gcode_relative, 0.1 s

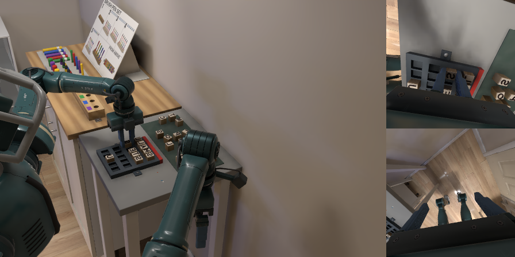R 478 -65 169, 0 0 -100, 0 -100 0, 110. L 321 445 28, 1 0 -100, 93 36 0, 23. Base. Camera 359 -667 837, 14 82 -56, 99 -14 3

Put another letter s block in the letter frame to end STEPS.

T2 G91 G1 X0.0 Y0.0 Z0.4 A0.1 B-0.1 C0.0 S37.9
